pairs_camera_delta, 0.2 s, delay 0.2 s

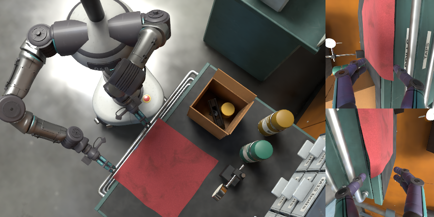R -183 207 1223, 75 63 22, 27 2 -96, 46, tips 0 -29 96, 8 28 97, -8 28 97. L -61 53 1246, 61 74 27, -26 -14 96, 46, tips 0 29 96, 8 -28 96, -8 -28 96. Camera 1257, 0 -19 -98

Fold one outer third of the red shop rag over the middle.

R: position x=+5 y=+0 z=+5 rotation rx=+0.1 ry=+0.0 rz=+0.0 grip=+1 thumb thumb_x=+0 thumb_y=+0 thumb_z=+0 index index_x=+0 index_y=+0 index_z=+0 middle middle_x=+0 middle_y=+0 middle_z=+0 | L: position x=+3 y=-1 z=+14 rotation rx=-4.0 ry=+1.1 rz=-7.3 grip=-1 thumb thumb_x=+0 thumb_y=+0 thumb_z=+0 index index_x=+0 index_y=+0 index_z=+0 middle middle_x=+0 middle_y=-1 middle_z=+0
